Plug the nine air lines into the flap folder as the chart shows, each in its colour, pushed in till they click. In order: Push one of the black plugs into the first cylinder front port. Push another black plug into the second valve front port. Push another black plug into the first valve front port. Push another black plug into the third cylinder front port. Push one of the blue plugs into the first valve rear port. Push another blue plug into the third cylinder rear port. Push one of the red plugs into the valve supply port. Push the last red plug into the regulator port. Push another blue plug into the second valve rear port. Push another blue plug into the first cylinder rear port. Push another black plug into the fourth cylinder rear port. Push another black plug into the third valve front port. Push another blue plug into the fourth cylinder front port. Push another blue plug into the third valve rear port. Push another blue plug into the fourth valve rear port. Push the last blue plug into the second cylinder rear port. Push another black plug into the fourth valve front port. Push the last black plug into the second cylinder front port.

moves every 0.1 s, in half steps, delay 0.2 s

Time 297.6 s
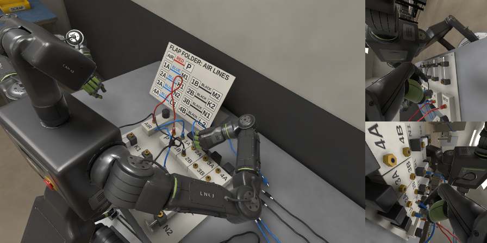C546 R521681401448564557426500432002t516535624i516558625m507545563r490543556l478542551e547653321 L422653437561579492513500599013t515473624i515433625m506456574r490459566l479461560e331620440

hold
hold
hold
R500500497
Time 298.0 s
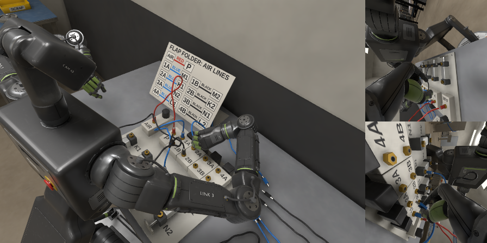C546 R521681401448564557426500433002t516535624i516558625m507545563r490543556l478542551e547653321 L422653437561579492513500599013t515473624i515433625m506456574r490459566l479461560e331620440

hold
hold
Rt501513496
hold
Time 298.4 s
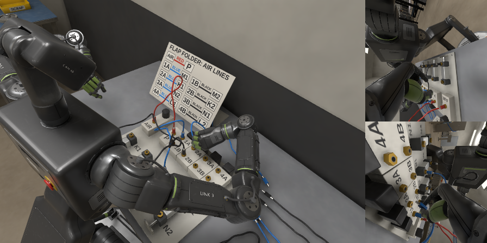C546 R521682401448564557426500433002t516535624i516558625m507545563r490543556l478542551e547653321 L422653437561579492513500599013t515473624i515433625m506456574r490459566l479461560e331620440

hold
hold
hold
hold
